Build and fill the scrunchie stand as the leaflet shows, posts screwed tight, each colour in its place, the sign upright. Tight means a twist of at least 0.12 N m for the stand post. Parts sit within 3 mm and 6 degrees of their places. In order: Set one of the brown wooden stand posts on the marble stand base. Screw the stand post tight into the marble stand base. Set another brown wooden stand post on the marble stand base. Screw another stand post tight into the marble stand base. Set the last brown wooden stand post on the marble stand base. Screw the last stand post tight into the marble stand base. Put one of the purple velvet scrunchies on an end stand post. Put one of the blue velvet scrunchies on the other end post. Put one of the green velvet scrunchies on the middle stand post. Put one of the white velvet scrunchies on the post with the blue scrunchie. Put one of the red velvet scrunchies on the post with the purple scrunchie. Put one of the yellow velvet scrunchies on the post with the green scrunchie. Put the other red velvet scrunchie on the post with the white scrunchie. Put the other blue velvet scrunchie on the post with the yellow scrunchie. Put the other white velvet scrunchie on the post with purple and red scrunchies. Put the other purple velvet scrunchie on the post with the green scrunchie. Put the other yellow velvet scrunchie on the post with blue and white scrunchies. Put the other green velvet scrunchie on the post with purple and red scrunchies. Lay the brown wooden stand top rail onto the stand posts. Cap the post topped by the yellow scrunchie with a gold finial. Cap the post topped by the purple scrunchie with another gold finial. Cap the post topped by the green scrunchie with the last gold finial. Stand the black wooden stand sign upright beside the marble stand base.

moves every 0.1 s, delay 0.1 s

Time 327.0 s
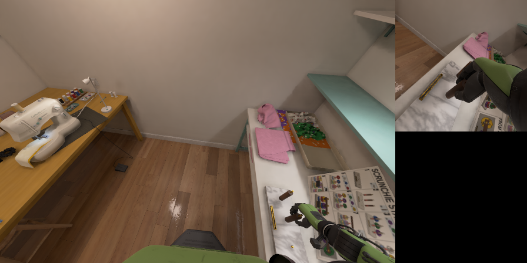C548 R613679277500600502509498600018t515529624i524561626m506562625r490542561e620578204 E505548

R500508501t501506499e500508500
Rt500504499
Ri499496499r500500501
R500500499i499497499m500499500
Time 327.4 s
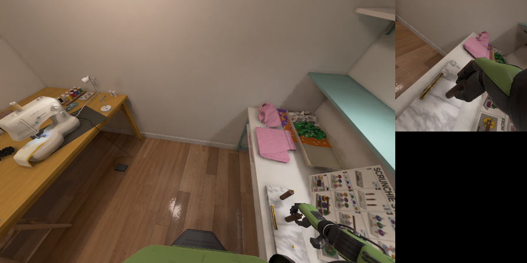C548 R613679278500600502509498600018t515528625i524561626m506562624r490542559e620577204 E505548

hold
hold
R500500500500504500500t501505499
R500500500499508500500
R500500500499512500500i499496499m500498499
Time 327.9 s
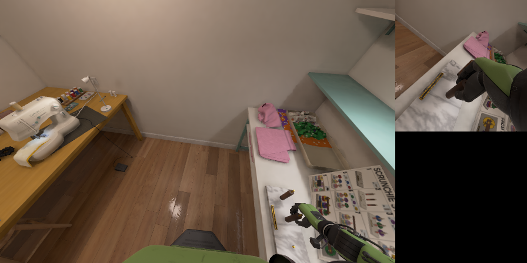C548 R613679278500600501512499599018t514529624i524561626m506562625r490542560e619578204 E505548

R500501500499516501500
R500500499499518501500
R500500499499518500500t501506499
R500501499500518499500r500500499
